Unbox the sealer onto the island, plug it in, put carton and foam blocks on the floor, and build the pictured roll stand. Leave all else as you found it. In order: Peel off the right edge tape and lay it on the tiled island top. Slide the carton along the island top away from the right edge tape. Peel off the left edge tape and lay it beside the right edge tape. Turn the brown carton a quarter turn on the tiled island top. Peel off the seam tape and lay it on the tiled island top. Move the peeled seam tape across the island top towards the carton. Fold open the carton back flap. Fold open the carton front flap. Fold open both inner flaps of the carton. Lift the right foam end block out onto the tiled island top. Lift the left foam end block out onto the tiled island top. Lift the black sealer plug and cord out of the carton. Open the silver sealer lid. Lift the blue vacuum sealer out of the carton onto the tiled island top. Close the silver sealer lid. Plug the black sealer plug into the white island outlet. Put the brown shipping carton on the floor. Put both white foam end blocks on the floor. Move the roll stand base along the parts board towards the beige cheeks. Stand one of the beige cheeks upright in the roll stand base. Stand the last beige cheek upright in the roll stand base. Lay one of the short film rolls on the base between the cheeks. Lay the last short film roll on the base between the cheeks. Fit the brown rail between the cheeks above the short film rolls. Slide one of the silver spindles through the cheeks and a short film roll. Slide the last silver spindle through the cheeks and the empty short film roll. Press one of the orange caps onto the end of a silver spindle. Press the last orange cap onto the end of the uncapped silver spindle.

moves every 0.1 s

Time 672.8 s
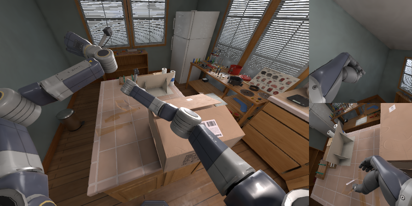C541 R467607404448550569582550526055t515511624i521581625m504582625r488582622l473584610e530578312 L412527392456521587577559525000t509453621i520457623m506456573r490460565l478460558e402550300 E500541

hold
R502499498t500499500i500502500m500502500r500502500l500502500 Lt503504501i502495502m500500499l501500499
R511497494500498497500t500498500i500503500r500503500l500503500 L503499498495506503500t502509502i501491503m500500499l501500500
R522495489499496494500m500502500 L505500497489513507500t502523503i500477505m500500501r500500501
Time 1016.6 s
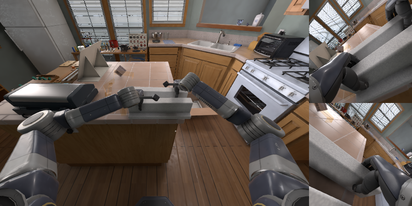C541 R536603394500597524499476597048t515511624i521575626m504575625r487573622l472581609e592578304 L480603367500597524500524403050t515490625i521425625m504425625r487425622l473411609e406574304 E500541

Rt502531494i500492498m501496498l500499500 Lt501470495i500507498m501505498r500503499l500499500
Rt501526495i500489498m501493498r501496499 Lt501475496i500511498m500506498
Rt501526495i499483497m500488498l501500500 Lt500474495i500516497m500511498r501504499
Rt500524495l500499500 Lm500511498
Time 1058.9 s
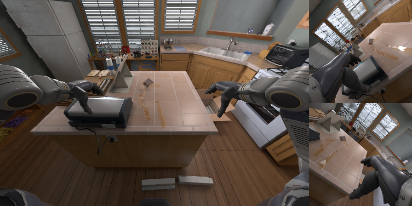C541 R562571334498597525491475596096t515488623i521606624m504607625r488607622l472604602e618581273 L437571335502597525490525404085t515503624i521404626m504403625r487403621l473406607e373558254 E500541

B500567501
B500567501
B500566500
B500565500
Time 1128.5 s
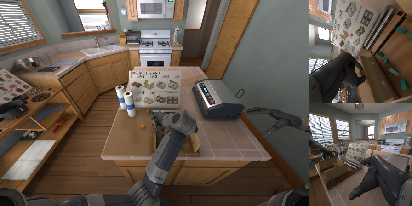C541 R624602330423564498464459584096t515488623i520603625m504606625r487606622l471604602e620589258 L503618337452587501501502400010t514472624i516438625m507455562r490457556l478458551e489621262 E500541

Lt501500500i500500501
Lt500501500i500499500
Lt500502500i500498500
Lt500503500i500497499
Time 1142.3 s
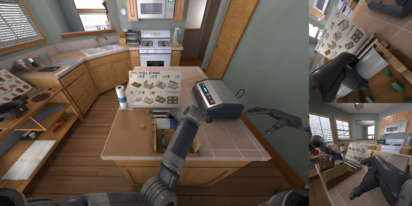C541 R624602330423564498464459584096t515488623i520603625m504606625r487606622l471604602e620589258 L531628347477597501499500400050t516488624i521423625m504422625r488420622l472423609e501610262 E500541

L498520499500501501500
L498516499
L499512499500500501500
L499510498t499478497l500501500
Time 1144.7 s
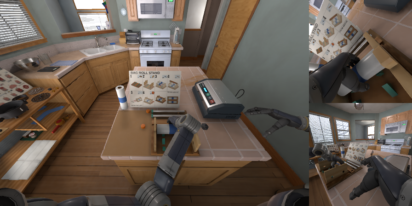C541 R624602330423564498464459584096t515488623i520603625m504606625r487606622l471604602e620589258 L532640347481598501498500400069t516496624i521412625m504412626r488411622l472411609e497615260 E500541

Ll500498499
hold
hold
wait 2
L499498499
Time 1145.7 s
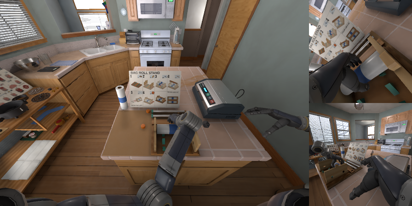C541 R624602330423564498464459584096t515488623i520603625m504606625r487606622l471604602e620589258 L532636347481598501498500400071t515496624i521411625m504411626r488410622l473412610e499613261 E500541

L498459499e514482505
L495452500500500499500t500503500i500496500m500496500r500496500l499493497
L481458503502499495500t500508500i500491500m500491500r500491500l499490496
L464469508503497491500l499490496
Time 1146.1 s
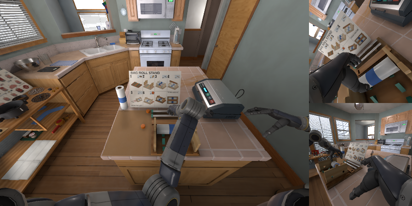C541 R624602330423564498464459584096t515488623i520603625m504606625r487606622l471604602e620589258 L528615348484599502499502400079t515500624i521406626m504406626r488405622l473409608e503607263 E500541

L452480511504496489500
L447488513504495488500
L446492514504495487500e491507507
L447493514505495487500e492505508
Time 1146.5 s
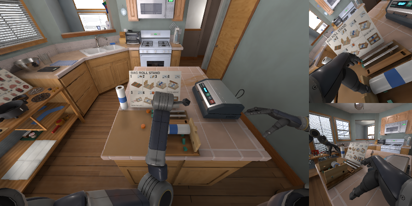C541 R624602330423564498464459584096t515488623i520603625m504606625r487606622l471604602e620589258 L507609355503600507506507400088t515504624i521402625m504402626r488401622l472403606e499610266 E500541

L447494514506495487500
L447495514506495486500
L446495515505494485500
L446496516505494485500
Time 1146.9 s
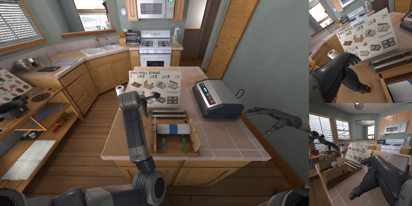C541 R624602330423564498464459584096t515488623i520603625m504606625r487606622l471604602e620589258 L487607361521597516515512402088t515504624i521402625m504402626r488401622l472403606e494612273 E500541

L447498517506494484500e489495522
L448499517507494483500e488494523
L448500517507493483500e485494525
L448502518507493482500e482493526
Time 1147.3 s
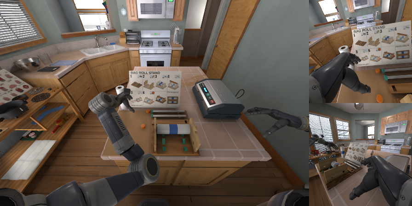C541 R624602329423564498464459584096t515488623i520603625m504606625r487606622l471604602e620589258 L462606371545585528530516406088t515504624i521402625m504402626r488401622l472403606e488609284 E500541

L449504520507493481500e480492526
L450506522508492480500e478491525
L452509522508492479500e477492523
L456511522508492478500e477492521
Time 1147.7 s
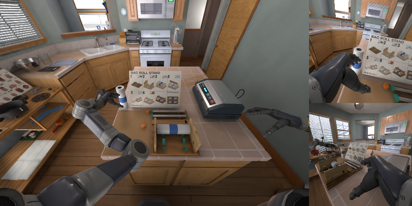C541 R625602329423564498464459584096t515488623i520603625m504606625r487606622l471604602e620589258 L441608382564563543545515412088t515504624i521402625m504402626r488401622l472403606e478605295 E500541

L460514523508491478500e477493517
L465516523508491478500e478494514
L470518522508492479500e479494512
L475519522508492480500
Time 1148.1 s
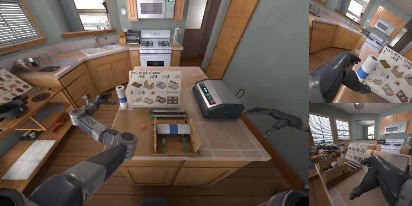C541 R625602329423564498464459584096t515488623i520603625m504606625r487606622l471604602e620589258 L426614393575533558559507420088t515504624i521402625m504402626r488401622l472403606e468603303 E500541

L481517519506493483500
L487513513504495487500
L494507506503497493500
L498502501
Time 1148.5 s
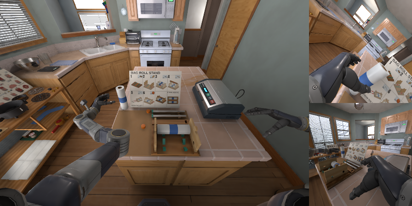C541 R625603329423564498464459584096t515488623i520603625m504606625r487606622l471604602e621589257 L420619400575513565566500425088t515504624i521402625m504402626r488401622l472403606e462602305 E500541

hold
hold
hold
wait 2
L500500499
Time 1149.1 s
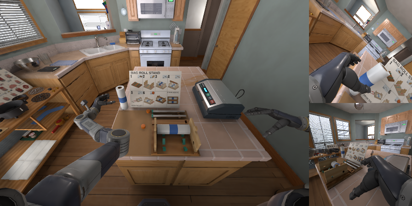C541 R625602329423564498464459584096t515488623i520603625m504606625r487606622l471604602e620589257 L420619400574514565566501425088t515504624i521402625m504402626r488401622l472403606e462602305 E500541

hold
L500500499
hold
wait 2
L507504505
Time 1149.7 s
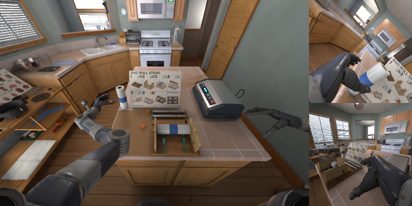C541 R625602329423564498464459584096t515488623i520603625m504606625r487606622l471604602e620589258 L420619400575514565566501425088t515504624i521402625m504402626r488401622l472403606e462602305 E500541

L515510512
L523514519
L526515522
L524511519
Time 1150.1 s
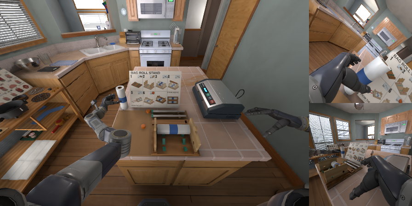C541 R625603329423564498464459584096t515488623i520603625m504606625r487606622l471604602e620589258 L429625408575513565566501425088t515504624i521402625m504402626r488401622l472403606e463602304 E500541

L518505515
L513502511
L510501509
L506500505
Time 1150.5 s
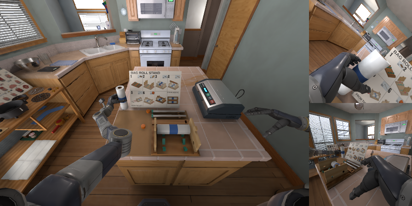C541 R625602329423564498464459584096t515488623i520603625m504606625r487606622l471604602e620589257 L437627414575514565566501425088t515504624i521402625m504402626r488401622l472403606e464601305 E500541

hold
hold
Lt500495500i500504500m500504500r500504500l500504502
Lt500487500i500512500m500511500r500512500l500512503
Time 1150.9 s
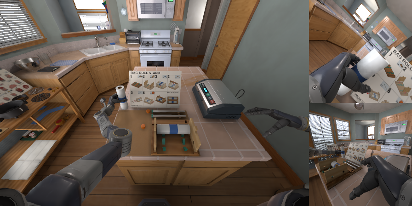C541 R625602329423564498464459584096t515488623i520603625m504606625r487606622l471604602e620589257 L437627414575514565566501425081t516501624i521405625m504404626r488404622l472406607e464601305 E500541

Li500512500m500512500r500512500l500511503
Lt499488500i500511500m500512500r500512500l500512501
Lt499489500i500512500m500512500r500512500
Lt500499500i500503500m500504500r500506500l499500498
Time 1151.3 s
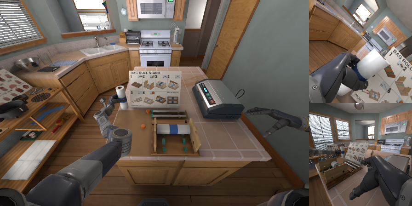C541 R625603329423564498464459584096t515488623i520603625m504606625r487606622l471604602e620589257 L437627414574514565566501425054t515489625i521420626m504420626r488419622l473421610e464601305 E500541

Lt500495500i500501500m500499500r500501500l500496499
Lt501484498i500503499m500500499r500501500l500499500
Lt501477497i500509499m500504499r500503499
Lt501480497l500501500
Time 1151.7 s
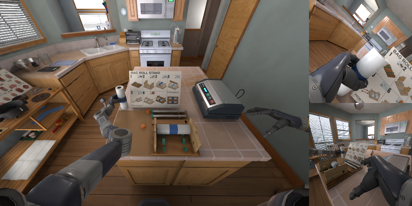C541 R625602329423564498464459584096t515488623i520603625m504606625r487606622l471604602e620589257 L437627414575514565566501425052t516486624i521419625m504419625r488418622l473419610e464601305 E500541

Lt500479497i499514499m500509499
Li499514498
Lt500479496
Lt500478496i500512498m500506499r500504500
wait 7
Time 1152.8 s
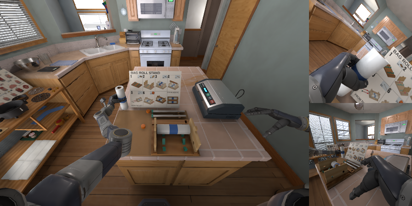C541 R625603329423564498464459584096t515488623i520603625m504606625r487606622l471604602e620589258 L437627414574514565566501425050t516486624i521421625m504420625r487419621l473419609e464601305 E500541

hold
L499496491e508498499
L499491482
L499485475
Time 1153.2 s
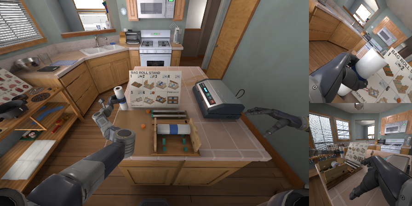C541 R625602329423564498464459584096t515488623i520603625m504606625r487606622l471604602e621589257 L437624409574514565566501425050t514486624i521422625m504420625r487419622l473419609e468601303 E500541

L499481470
L500480467499501501500
L501479466498502504500t501484497i500508499m500509498r501507499l500502500
L502476464496504511500m500508499r501507499e516502489
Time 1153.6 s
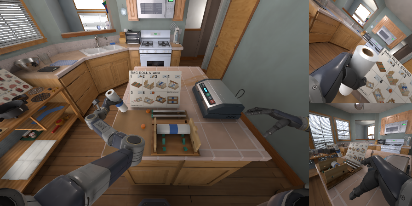C541 R625602329423564498464459584096t515488623i520603625m504606625r487606622l471604602e620589257 L437616395574520564565502424035t515478623i521429624m504425625r487420621l472419609e477603298 E500541

L505473462494507517500r501507499e512502491
L506471461493509521500t501486498i500504500m500505499l500502500e508504492
L507472462492509522500t500489498i500502500m500503499r500504500e504505494
L509472461492509522500t500492499i500501500m500502499r500502500e503504495
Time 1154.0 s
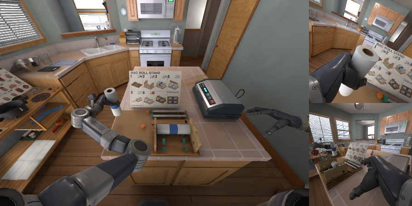C541 R625602329423564498464459584096t515488623i520603625m504606625r487606622l471604602e620589257 L440605378570550551553512416036t515479624i521429624m504426625r487421622l472420609e482605294 E500541

L511472459492509522500t499494500i500500501r500501500e502503496
L514472457492508521500t499495500i500499501m500501500r501505499e503502496
L517473456492508520500r501504499l501501500e504502496
L522475456493508518500t500495499r500501500e505501496
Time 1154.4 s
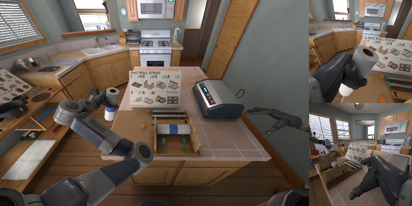C541 R625602329423564498464459584096t515488623i520603625m504606625r487606622l471604602e620589258 L447595358555575537539516409040t515481624i521427625m504425625r488421621l472420609e484606291 E500541

L525477457493507518500t500496500m500501500e506501495
L529480459493507518500t500497500i500499500e507501493
L533483461493507517500r500503500e511500491
L538487464494507516500e523495483
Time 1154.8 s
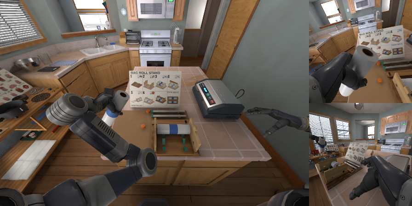C541 R625602329423564498464459584096t515488623i520603625m504606625r487606622l471604602e620589258 L460587340536590525526516405041t515481624i521426625m504425625r487421622l473420609e488607287 E500541

L542491467494507516500i500502500e535490473
L546496471493507516500t500495499i500503499r501504499e538491462
L549500475494506516500t500494499e535495451
L550504480495506514500i500501500e529497445
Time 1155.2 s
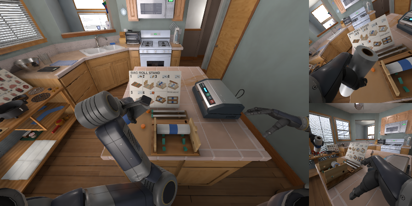C541 R624602329423564498464459584096t515488623i520603625m504606625r487606622l471604602e620589258 L481587328516598514514512402039t515481624i521428625m504425625r488421621l473420609e503604270 E500541

L551508485495505513500t499492499i500501500m501502499l500501500e522497444
L551511490495504512500t499491499i500502500e516495447
L551514493495505511500i500503500e511493454
L551516496496505511500t499492499e504498468
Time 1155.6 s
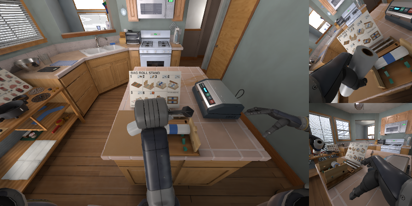C541 R624602330423564498464459584096t515488623i520603625m504606625r487606622l471604602e620589258 L503593324498600506505506400039t515480624i521428625m505426625r488421621l473420609e510602248 E500541

L550518498497504510500t499493499i500502500e499503483
L549520501497503509500t499494499i500501500r500503500e499502493
L548521502497503508500t499495499m500501500e501499498
L540522502498503506500
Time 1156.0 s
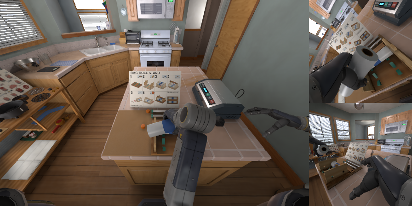C541 R624602330423564498464459584096t515488623i520603625m504606625r487606622l471604602e620589258 L525603324484599502500502400039t515481624i521428625m505426625r488421622l473420609e510602243 E500541

L530522501498502504500r500504499
L515519500499501502500t499493500
L503515500i500502500
L498508499t499492499
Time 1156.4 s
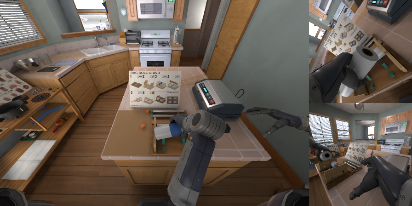C541 R624602330423564498464459584096t515488623i520603625m504606625r487606622l471604602e620589258 L531611325481598501498500400039t515481624i521428625m505426625r488422621l473421609e508605243 E500541

Lt499494499i500501500r500501500
Lt499496499i501500500
Lt499497500i500499500m499500500
Lt499496500r500503500
Lt499494500i500502500m500501500r500504499
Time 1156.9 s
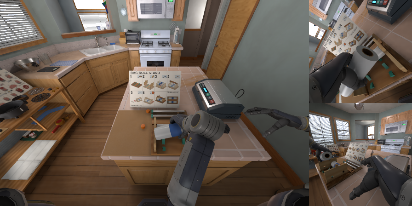C541 R624602330423564498464459584096t515488623i520603625m504606625r487606622l471604602e620589258 L531611325481598501498500400041t515481624i521426625m504425625r487421622l473421609e508605242 E500541

Lt499493499i500503500
hold
Lt499495499i500501500r500501500
Lt499497500i500499500
Lt499493499i500502499r501504500
Lt500486498i500506499m500503499
Lt500484497i500507499m500504499r501505499l499501500
Lt500484497i500506499m500505499r500506499
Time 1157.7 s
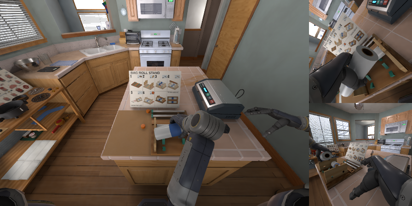C541 R624602330423564498464459584096t515488623i520603625m504606625r487606622l471604602e620589258 L531611325481598501498500400037t515480624i521429625m504426625r488422622l473421609e508605242 E500541

Ll500502500
hold
hold
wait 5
L500500499501500505500
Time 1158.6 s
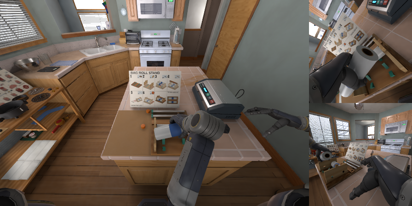C541 R624602330423564498464459584096t515488623i520603625m504606625r487606622l471604602e620589258 L531611325480598501498501400036t515479624i521430624m504427625r488422622l472421609e508605242 E500541

L501502499502501510500
L502503499502502512500
L501504499502502512500
L501503499502502512500
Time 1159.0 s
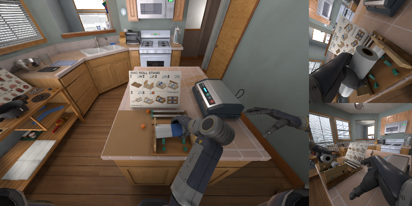C541 R624602330423564498464459584096t515488623i520603625m504606625r487606622l471604602e620589258 L531613325463593505495503400036t516479624i521430624m504427625r488422622l472421609e507606244 E500541

L501503499502502512500
L501503499502502512500
L500503499502502511500e501499500
L500501499
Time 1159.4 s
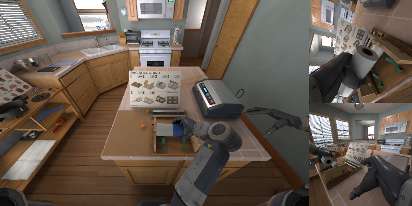C541 R624602330423564498464459584096t515488623i520603625m504606625r487606622l471604602e620589258 L531614325448585508492505400036t516479624i521430624m504427625r488422622l472421609e507606244 E500541

L500500498t498485497i500504500l501502500
L499499498500500500500
hold
hold
L499505499
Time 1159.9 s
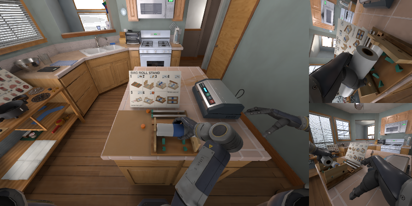C541 R624602330423564498464459584096t515488623i520603625m504606625r487606622l471604602e620589258 L531614325447585508492505400037t515479624i521429625m504427625r488422622l473421609e507606244 E500541

L499512499
L498519498
L498523498
L499524498
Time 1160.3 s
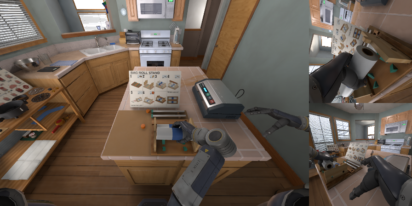C541 R624602330423564498464459584096t515488623i520603625m504606625r487606622l471604602e620589258 L531623325447585508492505400037t515479624i521429625m504427625r488422622l473421609e504610244 E500541

L499525498
L499525499500501501500
L499524499
L499521498
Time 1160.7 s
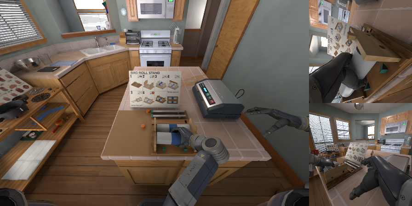C541 R624602330423564498464459584096t515488623i520603625m504606625r487606622l471604602e620589258 L531634325447584509491505401037t515479624i521429625m504427625r488422622l473421609e500614243 E500541

L498517498
L498513499e498501498
L499509499
L500507498
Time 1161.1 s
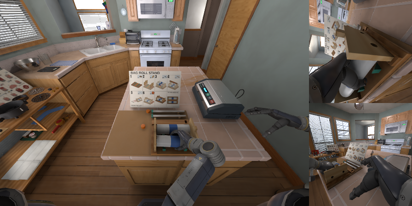C541 R624602330423564498464459584096t515488623i520603625m504606625r487606622l471604602e620589258 L531642325447584509491505401037t515479624i521429625m504427625r488422622l473421609e499616243 E500541

L501506499
L502503499500500499500
L503500499500500498500
L501501499500500496500
